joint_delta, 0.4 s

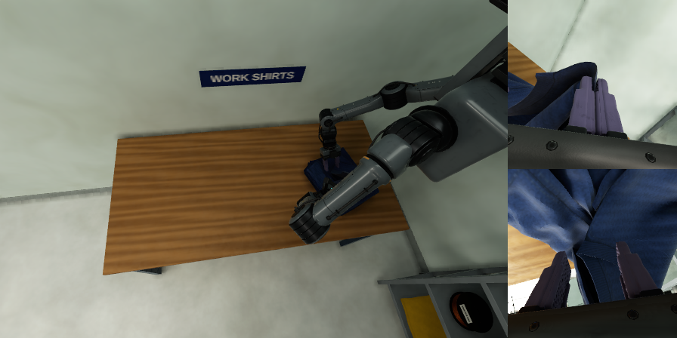R joints 47 -15 -108 37 -75 9 -19, 218 54 149, -60 0 -80, -23 -96 18, 53. L joints -13 58 -63 98 -20 51 -165, 87 121 285, 3 -100 -1, -94 -3 35, 5. Torso joints 741. Base. Camera -28 792 1271, 35 -28 -89, -50 -86 8

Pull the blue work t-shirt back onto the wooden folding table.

R492490444493544540514500 L500500500499500501499501 B500500500
